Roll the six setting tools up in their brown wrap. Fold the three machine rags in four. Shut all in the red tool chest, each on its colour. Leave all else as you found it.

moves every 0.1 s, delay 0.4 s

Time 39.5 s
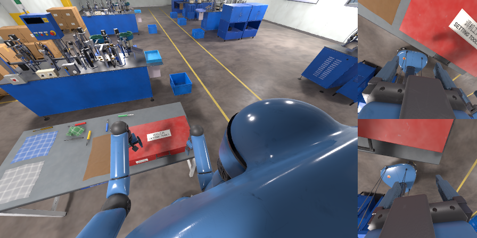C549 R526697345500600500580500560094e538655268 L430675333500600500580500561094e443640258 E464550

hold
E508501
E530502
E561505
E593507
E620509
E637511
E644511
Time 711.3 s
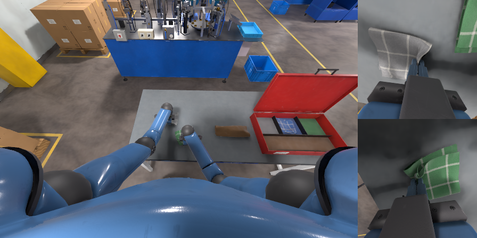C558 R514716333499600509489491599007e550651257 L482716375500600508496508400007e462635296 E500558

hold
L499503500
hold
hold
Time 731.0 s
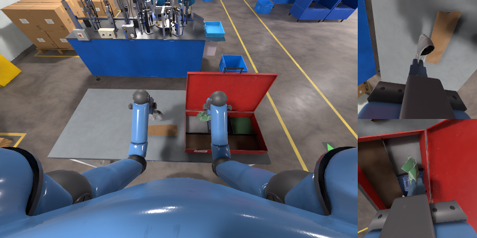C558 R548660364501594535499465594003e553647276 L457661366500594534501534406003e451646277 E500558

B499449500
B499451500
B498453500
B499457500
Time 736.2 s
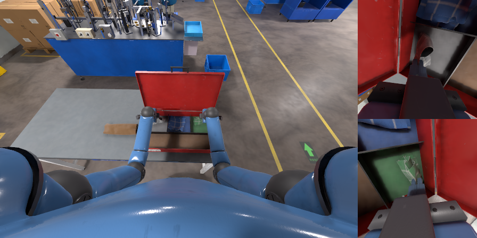C558 R548695374499589545501455589003e554649268 L456694374499589545500545411003e450649268 E500558

R500514487502501500500 L501515486502500500500
R500512488 L500515487502500500500
R501511489502500500500 L500513489
R500508493 L500510491501500500500
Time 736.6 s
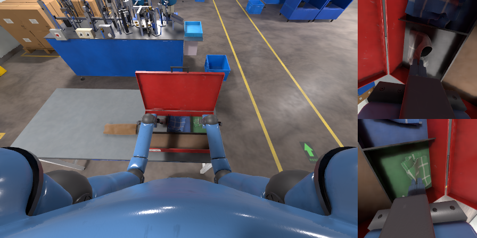C558 R549702368499588548500452588003e555651260 L456701368499588547500547412003e450651261 E500558

R500506495 L500506494
R500503497 L500503497501500500500
hold
hold
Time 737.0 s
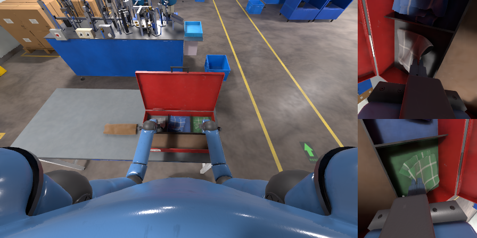C558 R549708363499587550501450587003e555652254 L457708363499587549500549413003e449652254 E500558

hold
R500499500500500500516 L500500500500500500516
hold
hold
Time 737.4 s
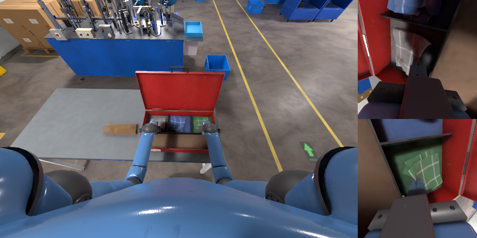C558 R549710361499586550501450586003e555652252 L457710361499587550500550413003e449652252 E500558

R500500500 L500499500
hold
hold
hold
hold
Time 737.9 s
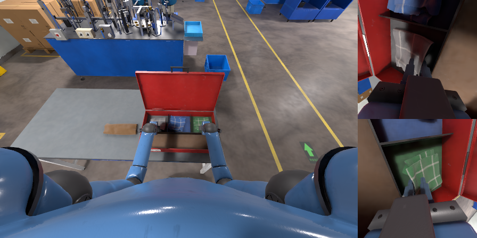C558 R549710361499586550501450586019e555652253 L457710361499587550500550413019e449652252 E500558

R500496497 L500495497
R500491495 L501491494
R500487493 L501487492
R500484492 L500484492
R499483493 L500483494
R499483495 L500482497
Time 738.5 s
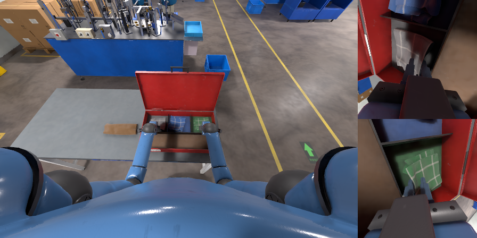C558 R549708361499586550501450586019e555652252 L457708360499587550500550413019e449652251 E500558

R500482496 L500482498
R500482497 L500483497
R500484498 L500484497
R500485498 L500486498
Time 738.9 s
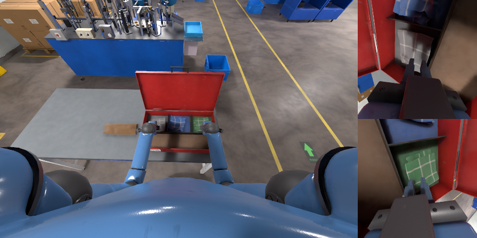C558 R548701358499586550501450586019e556652249 L457701357499587550500550413019e449652249 E500558

R501488499 L500488499
R500492500 L500491500
R500496501
L500499500
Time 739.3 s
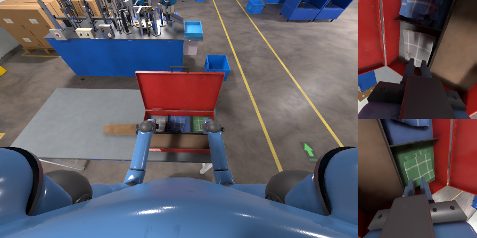C558 R549694356499586550501450586019e556652248 L457694356499587550500550413019e448652247 E500558

hold
hold
R500496497497499502500 L490494501497500500507
R501493494494498504500 L479489502494500499519
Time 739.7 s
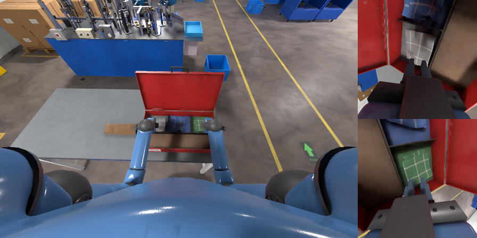C558 R549691356499586550501450586019e556652248 L457691356499587550500550413019e448652248 E500558

R501491491492497506500 L470487503491500499500
R500491489490496507500 L464488503489500500530
R501493488489496508500 L461492504489500500500
R501496487489497508505 L460498504489500500518
R501497485490498508500 L460500503490500500500
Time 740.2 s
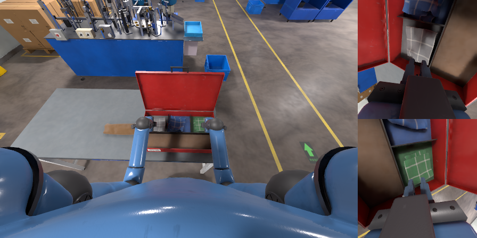C558 R549689355496589546501454589019e556652250 L452688356499589546500546411019e448652251 E500558

R502497484490498507503 L459501501491500500511
R502498484490498507500 L459501500490500500500
R501498484490498508504 L459502500490500501508
R500499485491499507500 L459504500492500501500
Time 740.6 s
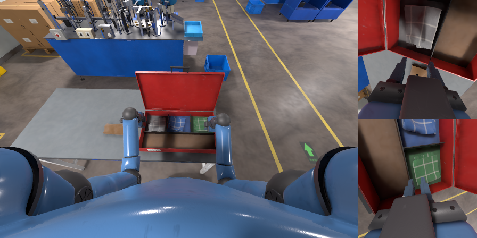C558 R549687349483593531500468595019e556652254 L435685358500595531500531405061e445650263 E500558

R500500487493499506505 L461506499493500500506
R500500488494499506500 L462510498494500500500
R501499488494500505503 L463514498494500501505
R501500490495500504500 L466516499494500501500
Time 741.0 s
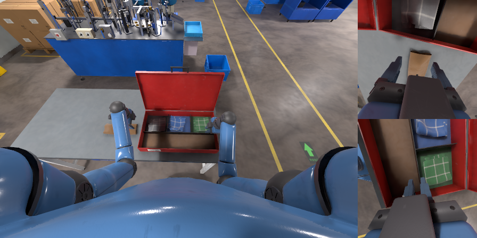C558 R550685342471594516500483599019e557651257 L417686358501599516500516401081e439647274 E500558

R500500492496500504500 L471516500495500501500
R500500494498501503500 L477514500497499501500
R500500496499501502500 L483510500498500500500
R500500497 L491504499499500500500
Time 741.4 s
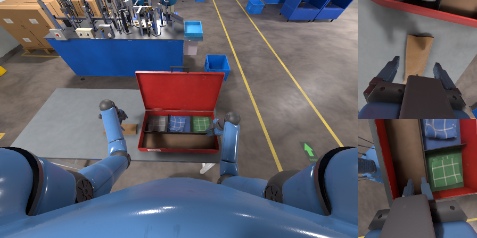C558 R550685337463593507501493600022e558651257 L400691357501600506500506400092e431643281 E500558

hold
hold
L501500500
hold
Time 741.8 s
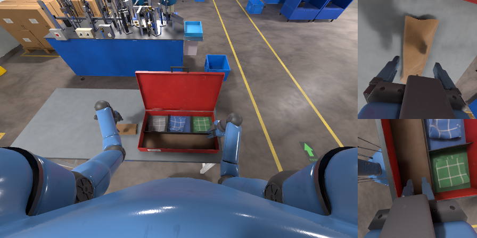C558 R550686334459591503502497600025e558651256 L389697357501600500500500400092e426639286 E500558

hold
L500503500503500500500
L500507499506500500500
L501511498508499500500
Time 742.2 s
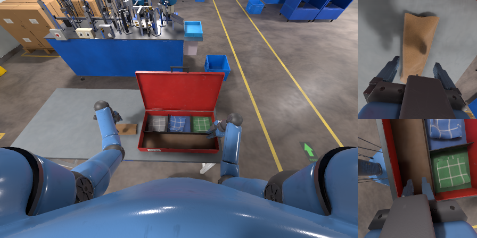C558 R550686334459591503502497600025e558651256 L388697357501600500500500400092e425639286 E500558

L501513499510499500500
L501515499510499500500
L500515500510499501500
L500517500508499501500
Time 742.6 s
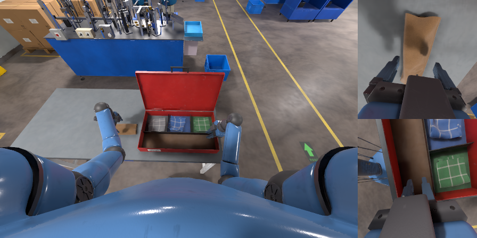C558 R550686334459591503502497600025e558651256 L389699357501600504500504400092e426640284 E500558

L501518501505500500500
L501514502503500500500
L500508504
L500504507
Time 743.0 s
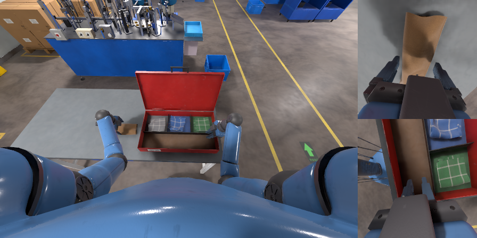C558 R550686334459591503502497600025e558651256 L389706357500598519502519402092e429644277 E500558

L500501508
L500500505
hold
L500500501500500500500
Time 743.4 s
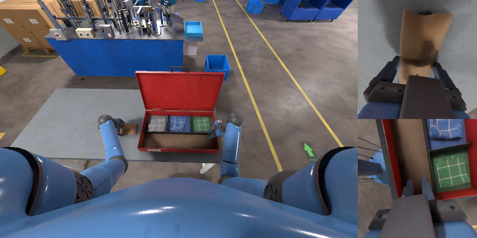C558 R550686334459591503502497600025e558651256 L389712358500597524502524403092e430645275 E500558

hold
hold
hold
L500501500498500500500
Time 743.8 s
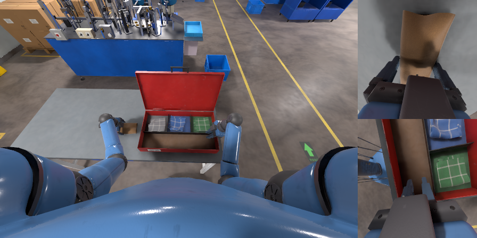C558 R550686334459591503502497600025e558651256 L389712360499597524502524403092e429644277 E500558

L500502500496500500500
L500503501495500500500
L500504501494500500500
L499503500493500500500
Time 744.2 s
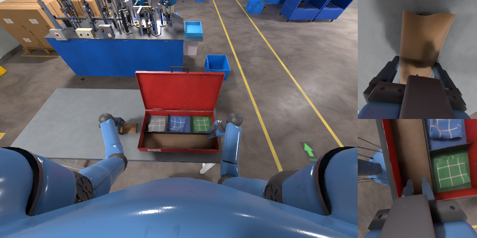C558 R550686334459591503502497600025e558651256 L389712360499597524502524403092e429644277 E500558

L499503499493500500500
L500503499493500500500
L500503499494500500500
L499503499494500500500
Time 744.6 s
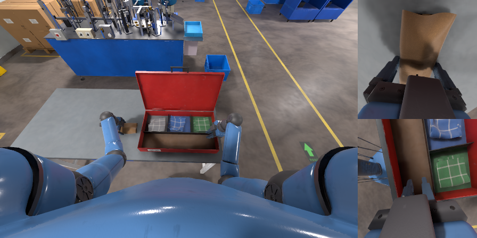C558 R550686334459591503502497600025e558651256 L389714360500599516502516401092e427641282 E500558

L499503500494500500500
L500502500496500500500
L500500500497500500500
L500500499
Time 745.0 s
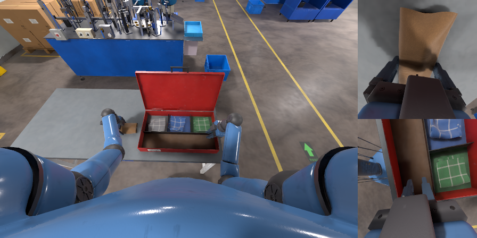C558 R550686334459591503502497600025e558651256 L389715360500600506502506400092e425638287 E500558

hold
hold
hold
hold
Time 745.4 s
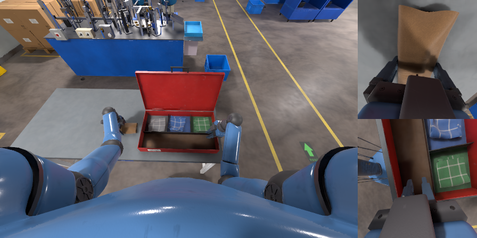C558 R550686334459591503502497600025e558651256 L389716360500600500502500400092e424635292 E500558

L500500500500500500460
L500499500500500500460
L500499500500500500460
L500500500500500500460
L500500500500501500490
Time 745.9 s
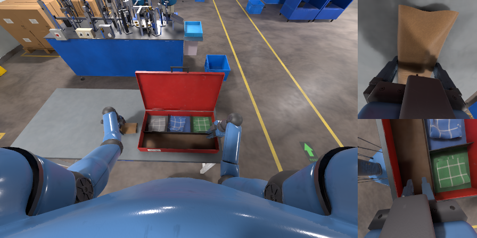C558 R550686334459591503502497600025e558651256 L388716360500600499502499400092e423635292 E500558

L500500500500501500490
L500501500500500500490
L500502500500500500490
L500500500500500500490
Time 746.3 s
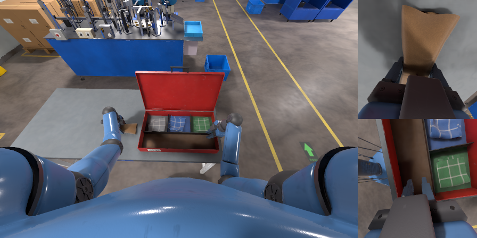C558 R550686334459591503502497600025e558651256 L388716360500600499502499400062e423635292 E500558

L500500500500500500490
L500502499500500500490
L500501500500500500490
L501504499500500500490
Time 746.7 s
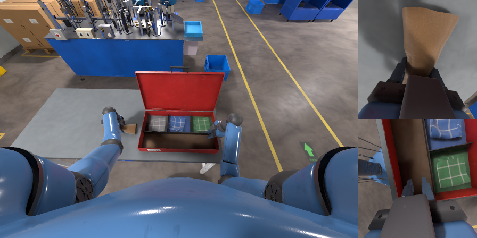C558 R550686334459591503502497600025e558651256 L389716360500600499502499400051e423634292 E500558

L500505499500500500490
L500504499500500500490
L501504499
L501505500
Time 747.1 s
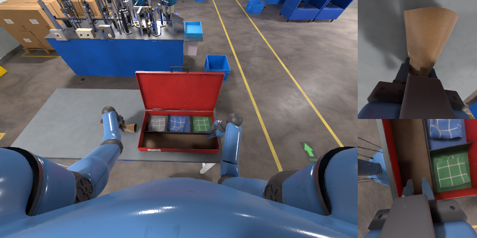C558 R550686334459591503502497600025e558651257 L388715361500600499502499400040e423635293 E500558

hold
hold
hold
hold
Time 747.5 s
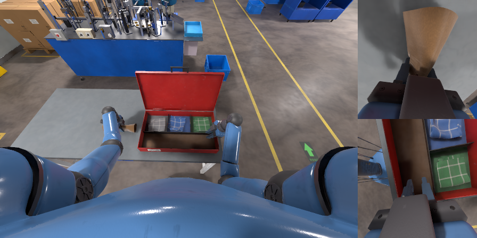C558 R550686334459591503502497600025e558651256 L388715360500600500502500400038e423635292 E500558

hold
hold
hold
hold
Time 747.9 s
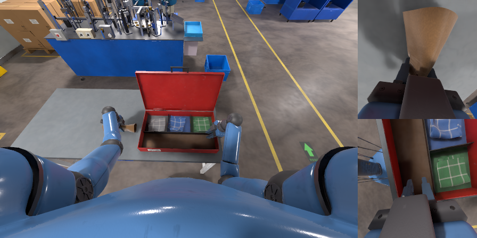C558 R550686334459591503502497600025e558651257 L388715361500600500501500400038e423635292 E500558

hold
hold
hold
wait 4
L501504500
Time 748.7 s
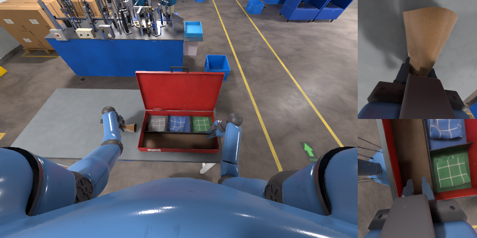C558 R550686334459591503502497600025e558651257 L388715361500600500501500400038e423635292 E500558

L501503500
L501503499500499499500
L501502499
L501501499
hold
L500500499
hold
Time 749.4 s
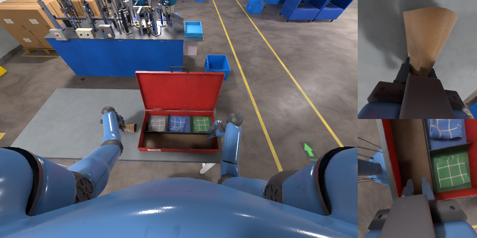C558 R550686334459591503502497600025e558651256 L388715360500600500502500400038e423635292 E500558

L500499500
hold
L501499500500500500490
hold
